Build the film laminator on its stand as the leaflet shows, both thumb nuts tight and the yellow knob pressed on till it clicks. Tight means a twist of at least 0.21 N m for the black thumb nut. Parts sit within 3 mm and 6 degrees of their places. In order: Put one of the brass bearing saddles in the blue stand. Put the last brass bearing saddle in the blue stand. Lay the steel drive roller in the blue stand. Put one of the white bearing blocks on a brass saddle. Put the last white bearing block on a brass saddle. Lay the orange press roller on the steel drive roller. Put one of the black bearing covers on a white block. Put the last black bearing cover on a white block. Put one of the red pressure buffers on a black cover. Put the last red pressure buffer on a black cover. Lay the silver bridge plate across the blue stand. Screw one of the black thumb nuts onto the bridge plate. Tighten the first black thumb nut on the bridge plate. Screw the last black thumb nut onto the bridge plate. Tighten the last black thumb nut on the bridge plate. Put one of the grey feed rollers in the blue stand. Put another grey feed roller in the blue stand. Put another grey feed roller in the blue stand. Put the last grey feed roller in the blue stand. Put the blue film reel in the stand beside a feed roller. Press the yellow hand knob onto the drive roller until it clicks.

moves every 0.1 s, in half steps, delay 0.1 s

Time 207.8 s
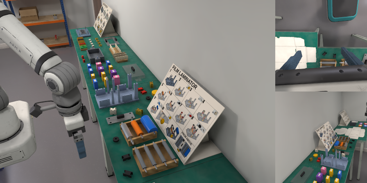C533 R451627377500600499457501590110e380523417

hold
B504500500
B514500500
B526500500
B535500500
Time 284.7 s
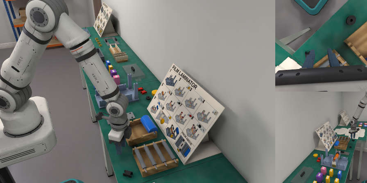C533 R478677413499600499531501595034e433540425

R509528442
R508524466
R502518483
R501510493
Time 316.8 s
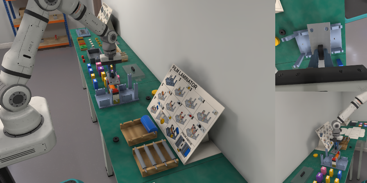C533 R463654534501600499404501473013e412537481

R495524511500490500500
R497510503
hold
hold
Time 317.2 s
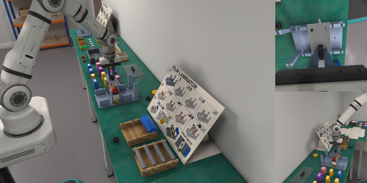C533 R462658536501600500406501467013e413539485

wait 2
R501500501
R501502501501498501500
R501504501
R500506500500500500500
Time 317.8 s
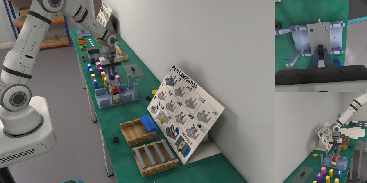C533 R462659536501600500406501467013e414540485

R500506500
R499508499
R500508500
R500510500
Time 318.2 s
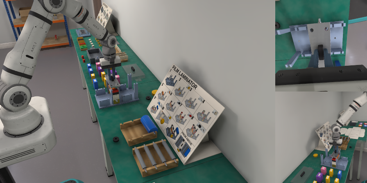C533 R462660536501600500406501467013e414540486

R500510500
R500510500
R500510500
R500508500
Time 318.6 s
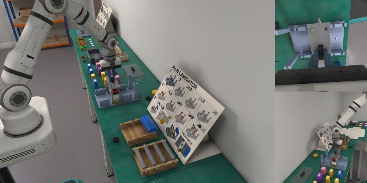C533 R462662536501600500406501467013e415541486

R500508500
R500508500
R500506500
R499504501
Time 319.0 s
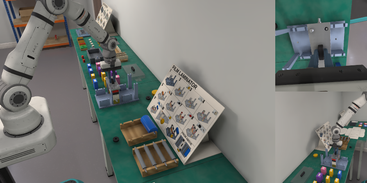C533 R462665536501600500406501467013e416542487

R500502500
hold
hold
hold
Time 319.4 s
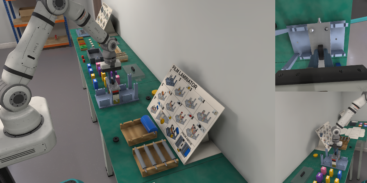C533 R462666537501600500406501467013e416542488

R500500500500500500515
R500500500500500500509
hold
hold
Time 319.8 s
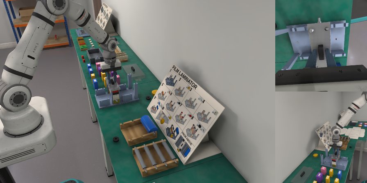C533 R462666537501600500406501467023e416543488

R499492499
R499476499
R503462500500498500500
R510456498500494500500
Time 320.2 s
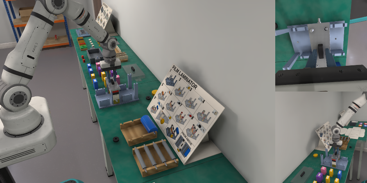C533 R462663536501600500406501466022e415542487

R528464497500488500500
R551480496500480500500
R576492498500470500522
R596498501500458500500
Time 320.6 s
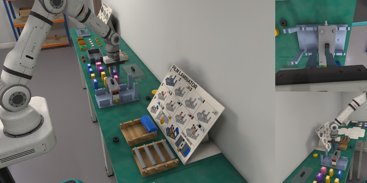C533 R467657536501600500409501459022e416540484

R606500505500450500500
R609500507500444500500
R608506506501442499500
R606516502501440499500
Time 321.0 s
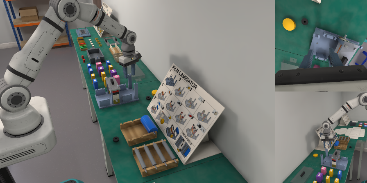C533 R491656538500600500431500427044e427549486

R597536494500442497500
R583558488499444499500
R563576483500450500500
R543586481501458499500
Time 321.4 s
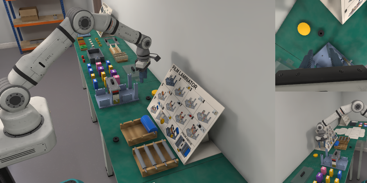C533 R509665538500600500465500406044e440562488

R527584484501472499500
R512570487500486497500
R507552493501494499500
R501532496
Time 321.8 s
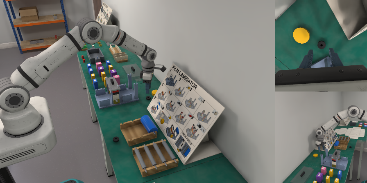C533 R514681535500600501482501402044e447573489

R501518499
hold
hold
hold
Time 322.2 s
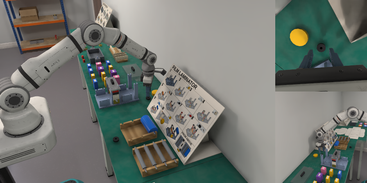C533 R514685535500600501483501401044e448576490

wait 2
R497512500
R497526500
R497540500
R499540501
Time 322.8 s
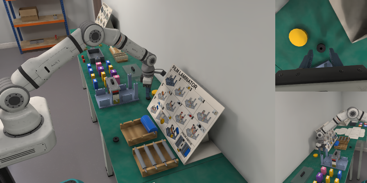C533 R514687535500600501483501402044e449577490

R500534500
R501520501
R500510500
hold
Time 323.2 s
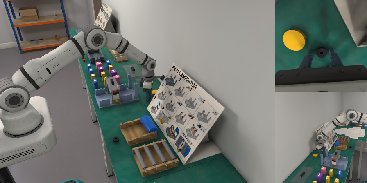C533 R514694535500600501483501402044e450582491

hold
R500498500499500499475
hold
R500500500500500500500
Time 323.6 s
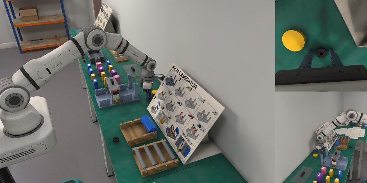C533 R514694535501600501483501401043e450582491

hold
hold
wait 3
R499484499
R499464499
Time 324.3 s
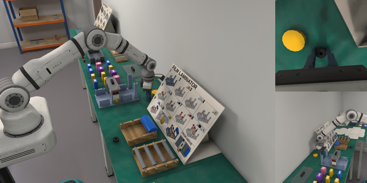C533 R514694535501600501483501401028e450582491

R496438502500494500500
R490420504500486500500
R482402505500478500500
R472392503500472500500
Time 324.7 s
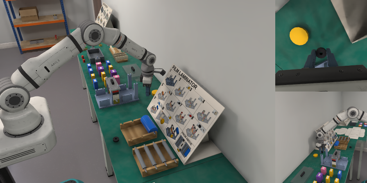C533 R513683535501600501487501401028e447575490

R462388502499468501500
R452396498499466501500
R435410490499464501500
R419426483500462500500
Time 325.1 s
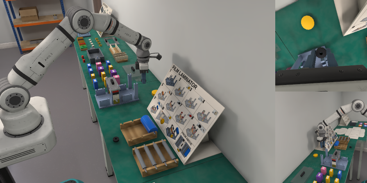C533 R506662536501600501509501400028e438559486

R403452477500462500500
R395480471499464501500
R396508470499470501500
R406526471500474503500
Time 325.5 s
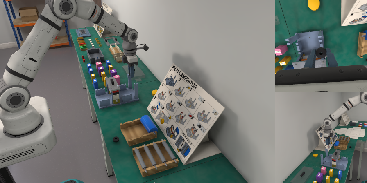C533 R490651532501600501532501405028e425544481

R427536478500480503500
R450538483500486500500
R473534491500492500500
R487524496
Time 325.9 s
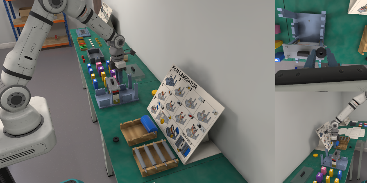C533 R471657527500600501548501412028e418539479

R496512499
hold
R500500500
hold
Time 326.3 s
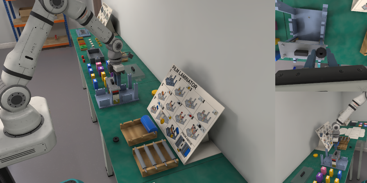C533 R469661526500600501549501413028e418539479

hold
hold
hold
R501502499500498500500
R501504499
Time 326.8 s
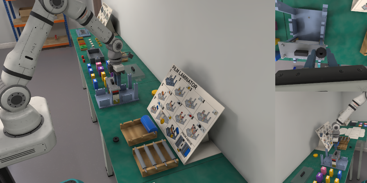C533 R469661526500600501549501413028e419539479

R501506499
R500508500
R500510500
R500510500
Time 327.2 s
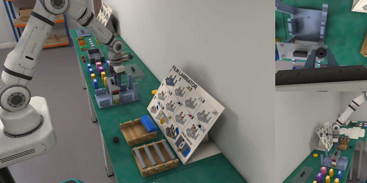C533 R470662526500600501550501413028e419540480

R500510500
R500508500
R500508500
R500508500
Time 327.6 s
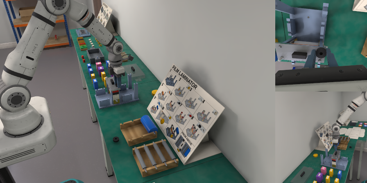C533 R470664526500600501550501413028e420541480

R500508500
hold
hold
R503506500500526500500
R503506500500556500500
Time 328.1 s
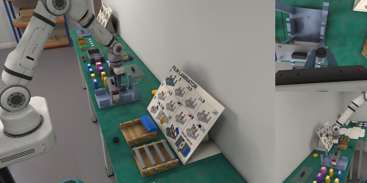C533 R470665526500600501550501413028e420541481

R501506499500588500500
R501506499500608500500
R501506499500618500500
R501506499500620500500
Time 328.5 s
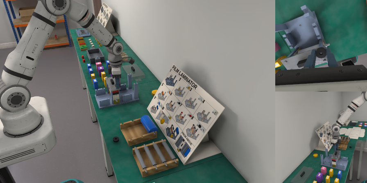C533 R470665526500600501498501400028e420541481

R501506499500622500500
R501506499500622500500
R500506500500622500500
R500506500500622500500
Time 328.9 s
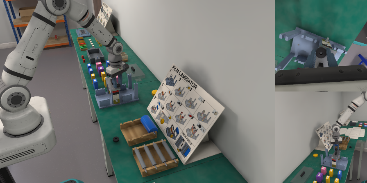C533 R471665524501600500424501435028e420541481

R500506500500622500500
R500506500500622500500
R500506500500622500500
R500506500500622500500
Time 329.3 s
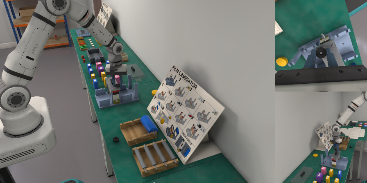C533 R471665523501600499401501514028e420541481

R499506501500622500500
R499506501500622500500
R499506501500622500500
R499506501500620500500
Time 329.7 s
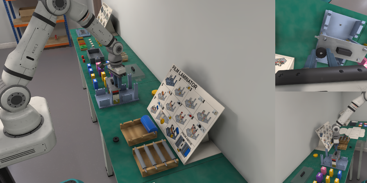C533 R469665522500600499436501577028e420541481

R499504501500620500500
R499504501500622500500
R500504503500622500500
R500504503500622500500
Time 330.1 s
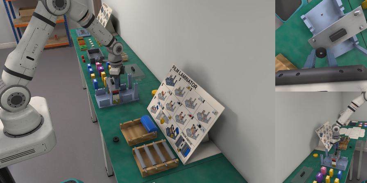C533 R468665523499600499525501597028e420541481

R500504503500622500500
R501504501500622500500
R501504501500622500500
R501504501500622500500
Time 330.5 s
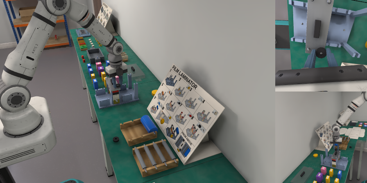C533 R467665524499600500589501545028e420541481

R501504501500622500500
R501504501500616500500
R501504501500594500500
R503504500500564500515
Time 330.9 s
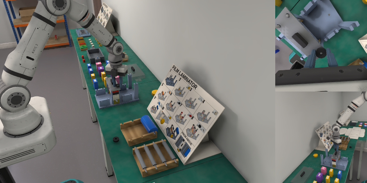C533 R468665526499600501593501464028e420541481

R503504500500534500511
hold
hold
R499498501500496500500
